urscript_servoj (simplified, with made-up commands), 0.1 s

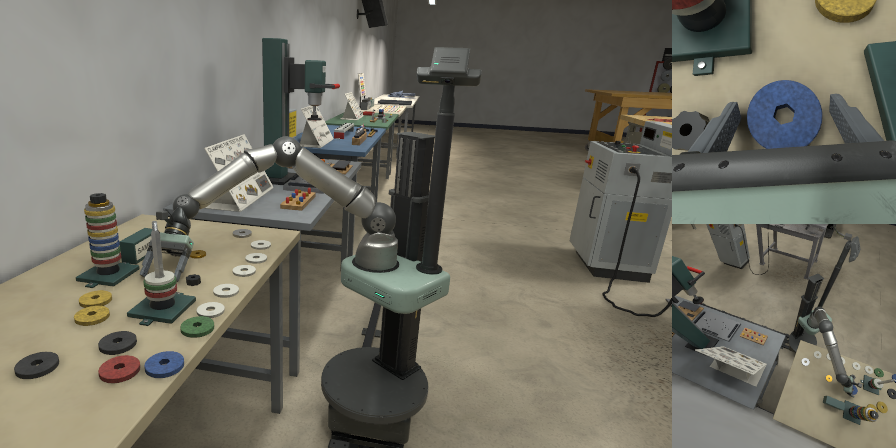R joints 49 51 35 78 26 38 96, 716 -206 17, 60 42 -68, 57 -82 0, 92. Torso joints 351. Base. Camera 1170 996 601, -65 -69 -33, -74 67 3
servoj([0.8625, 0.8853, 0.6036, 1.3583, 0.4586, 0.6668, 1.6751])
rq_move(43)
set_torso([0.351])
set_base([0.000, 0.000, 0.0000])

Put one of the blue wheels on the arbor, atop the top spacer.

rq_move(136)
